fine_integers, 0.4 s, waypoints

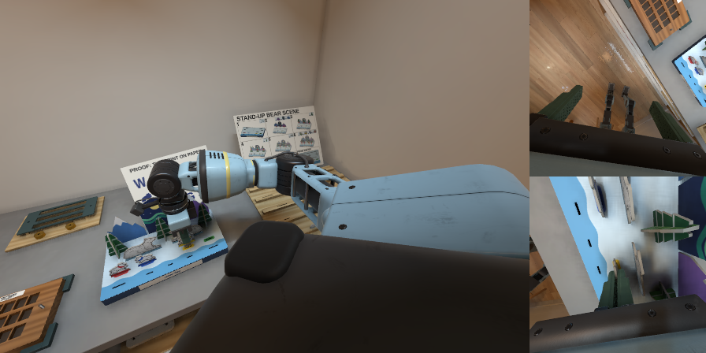R 493 -320 66, 0 1 -100, 82 -58 -1, 2. L 494 125 331, 0 0 -100, 0 -100 0, 110. Base. Head -63 34. Camera 117 -79 540, 37 -74 -56, -89 -45 0
49332,-31996,6582,-27839,-14395,-49,234,49356,12465,33073,31403,3,26,11000,0,0,0,-11071,5942

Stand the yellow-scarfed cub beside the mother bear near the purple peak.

49347,-31963,5462,-27841,-14394,-50,33,49356,12465,33076,31404,4,27,11000,25,2,3,-11065,5942
